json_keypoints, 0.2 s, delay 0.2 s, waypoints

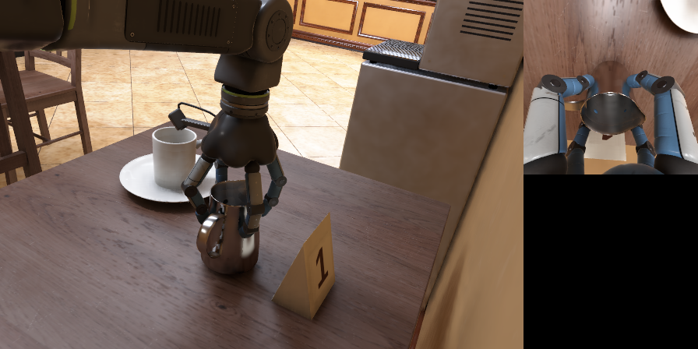R 21 -556 86, 0 0 -100, 14 -99 0, 69, tips 0 -43 146, 42 0 146, 0 42 146, -42 0 146. Camera -464 -422 411, 84 -29 -46, -27 -96 11
{"arm": {"points": [21.0, -556.0, 205.7, 14.4, -511.6, 85.8, 26.9, -599.6, 85.5], "thumb": [0.0, -43.0, 146.1], "index": [42.0, 0.0, 146.4], "middle": [-0.2, 41.9, 146.5], "ring": [-42.1, 0.2, 146.4]}}

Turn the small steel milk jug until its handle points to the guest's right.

{"arm": {"points": [21.8, -555.7, 198.3, 15.4, -512.3, 78.5, 27.6, -598.4, 78.2], "thumb": [0.0, -44.0, 146.1], "index": [42.1, 0.0, 146.4], "ring": [-42.2, 0.1, 146.4]}}
